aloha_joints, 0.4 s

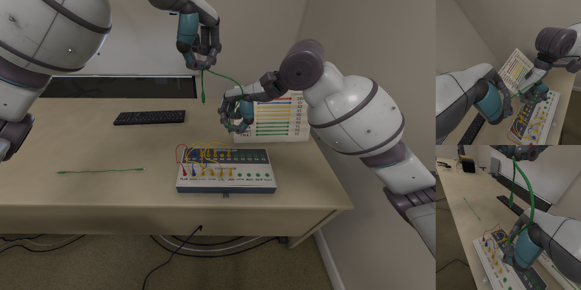R joints 82 39 -39 122 73 -85 34, 621 -37 304, -20 25 -95, 80 59 -1, 0, tips 24 43 132, 27 69 135, 9 55 79. L joints 108 36 -46 116 78 -96 36, 640 34 480, -5 -7 -100, -80 61 0, 0, tips 24 -49 134, 28 -65 136, 9 -56 79. Torso joints 414. Base. Head 0 45. Camera 225 0 628, 71 0 -71, 0 -100 0
[1.894, 0.626, -0.803, 2.027, 1.368, -1.669, 0.633, 0.00, 0.024, -0.049, 0.134, 0.028, -0.065, 0.136, 0.009, -0.056, 0.079, 1.425, 0.687, -0.676, 2.132, 1.266, -1.478, 0.599, 0.00, 0.024, 0.043, 0.132, 0.027, 0.069, 0.135, 0.009, 0.055, 0.079, 0.414, 0.000, 0.000, 0.000, -0.001, 0.787]

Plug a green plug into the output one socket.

[1.754, 0.674, -0.744, 2.035, 1.455, -1.567, 0.579, 0.00, 0.025, -0.054, 0.131, 0.029, -0.060, 0.133, 0.009, -0.056, 0.079, 1.534, 0.690, -0.588, 2.108, 1.434, -1.536, 0.572, 0.00, 0.025, 0.055, 0.127, 0.029, 0.058, 0.129, 0.009, 0.055, 0.078, 0.414, 0.000, 0.000, 0.000, 0.000, 0.787]
